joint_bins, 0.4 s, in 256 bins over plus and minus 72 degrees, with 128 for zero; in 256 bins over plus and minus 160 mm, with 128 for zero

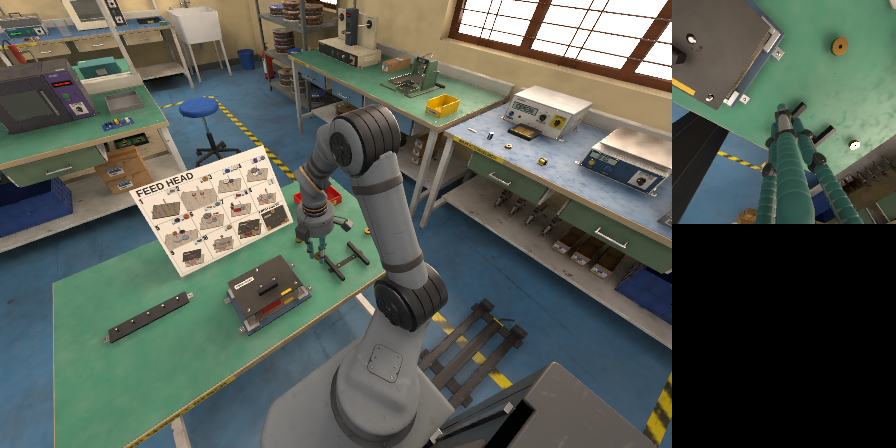R joints 62 -63 26 118 -11 41 -92, 456 -136 80, 0 0 -100, 99 -13 1, 25. Torso joints 727. Base. Camera 5 122 762, 56 -40 -72, -58 -81 0

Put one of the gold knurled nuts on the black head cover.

124 118 121 135 128 128 78 34 128 128 128 128
